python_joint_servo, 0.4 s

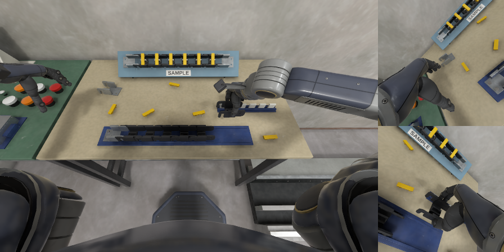R joints 53 98 -92 118 65 -71 71, 455 -161 949, -6 0 -100, 100 2 -6, 51, tips 15 13 124, 23 79 125, 6 79 125, -10 42 56, -22 42 51. L joints 85 73 -52 97 79 -91 -8, 434 439 1031, 0 0 -100, -98 18 0, 96, tips 15 12 123, 21 -106 124, 4 -106 125, -13 -107 122, -28 -104 102. Torso joints 529. Base. Head 0 58. Camera 102 1 1375, 53 0 -85, 0 -100 0
right.servo_j([0.917, 1.714, -1.599, 2.061, 1.132, -1.245, 1.232])
right.gripper.move(0.051)
right.move_thumb(0.015, 0.013, 0.124)
right.move_index(0.023, 0.079, 0.125)
right.move_middle(0.006, 0.079, 0.125)
right.move_ring(-0.010, 0.042, 0.056)
right.move_little(-0.022, 0.042, 0.051)
left.servo_j([1.480, 1.275, -0.911, 1.689, 1.387, -1.594, -0.135])
left.gripper.move(0.096)
left.move_thumb(0.015, 0.012, 0.123)
left.move_index(0.021, -0.106, 0.124)
left.move_middle(0.004, -0.106, 0.125)
left.move_ring(-0.013, -0.107, 0.122)
left.move_little(-0.028, -0.104, 0.102)
torso.move(0.529)
base.move(0.000, 0.000, 0.000)
head.move(0.002, 1.013)

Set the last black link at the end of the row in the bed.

right.servo_j([0.799, 1.710, -1.621, 2.254, 1.076, -1.390, 1.528])
right.gripper.move(0.036)
right.move_thumb(0.016, 0.034, 0.121)
right.move_index(0.023, 0.069, 0.124)
right.move_middle(0.006, 0.069, 0.123)
right.move_little(-0.021, 0.041, 0.052)
left.servo_j([1.480, 1.274, -0.913, 1.690, 1.385, -1.593, -0.135])
base.move(0.000, 0.000, -0.001)
head.move(-0.001, 1.010)
